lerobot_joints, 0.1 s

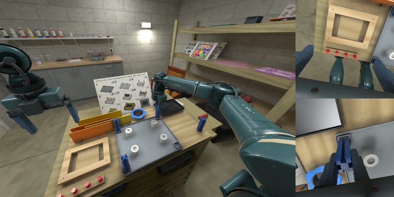R joints 84 42 -86 69 -94 89 116, 568 -304 120, 0 0 -100, -100 -2 0, 24. L joints 110 40 -93 100 -73 97 -119, 447 160 282, 0 0 -100, 0 -100 0, 110. Torso joints 406. Base. Head -23 33. Camera 111 -35 535, 77 -33 -54, -39 -92 0
{"right_j1.pos": 84.0, "right_j2.pos": 42.1, "right_j3.pos": -86.0, "right_j4.pos": 69.1, "right_j5.pos": -94.0, "right_j6.pos": 88.6, "right_j7.pos": 115.9, "right_grip.pos": 21, "left_j1.pos": 110.5, "left_j2.pos": 39.5, "left_j3.pos": -93.3, "left_j4.pos": 99.9, "left_j5.pos": -72.7, "left_j6.pos": 96.9, "left_j7.pos": -119.0, "left_grip.pos": 100, "t1.pos": 406.4, "forward.pos": 0.0, "left.pos": 0.0, "turn_left.pos": 0.0, "pan.pos": -22.9, "tilt.pos": 32.8}

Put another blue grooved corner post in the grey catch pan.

{"right_j1.pos": 82.9, "right_j2.pos": 42.0, "right_j3.pos": -86.2, "right_j4.pos": 68.9, "right_j5.pos": -94.4, "right_j6.pos": 87.2, "right_j7.pos": 116.2, "right_grip.pos": 10, "left_j1.pos": 110.5, "left_j2.pos": 39.6, "left_j3.pos": -93.3, "left_j4.pos": 99.9, "left_j5.pos": -72.7, "left_j6.pos": 96.9, "left_j7.pos": -119.0, "left_grip.pos": 100, "t1.pos": 406.4, "forward.pos": -0.1, "left.pos": -0.1, "turn_left.pos": 0.0, "pan.pos": -22.9, "tilt.pos": 32.8}
